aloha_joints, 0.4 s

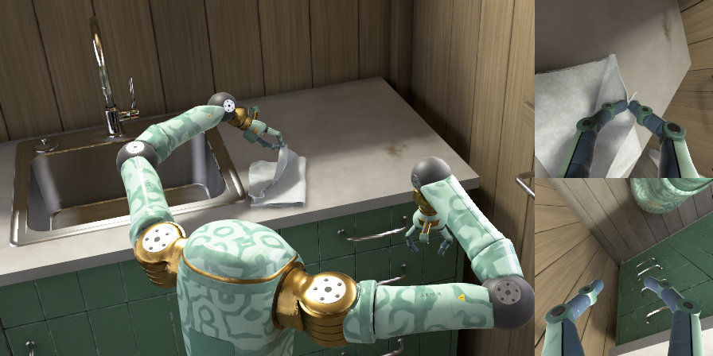R joints 108 72 -70 125 107 -108 -49, 323 -234 993, 10 3 -99, -26 96 0, 36, tips 0 -24 97, 0 23 97. L joints 117 53 -105 72 -54 56 -66, 560 224 990, 47 -53 -71, 5 -78 62, 0, tips 0 9 96, 0 -1 97. Torso joints 270. Camera -764 -604 1856, 71 47 -52, 51 -86 -7
[2.048, 0.922, -1.827, 1.260, -0.943, 0.977, -1.149, 0.00, 0.000, 0.009, 0.096, 0.000, -0.001, 0.097, 1.889, 1.257, -1.219, 2.184, 1.863, -1.880, -0.853, 0.43, 0.000, -0.024, 0.097, 0.000, 0.023, 0.097, 0.270]

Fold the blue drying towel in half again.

[1.999, 1.012, -1.819, 1.306, -0.882, 0.846, -0.991, 0.00, 0.000, 0.003, 0.094, 0.000, 0.007, 0.093, 1.911, 1.262, -1.254, 2.186, 1.860, -1.865, -0.857, 0.43, 0.000, -0.023, 0.096, 0.000, 0.023, 0.096, 0.272]
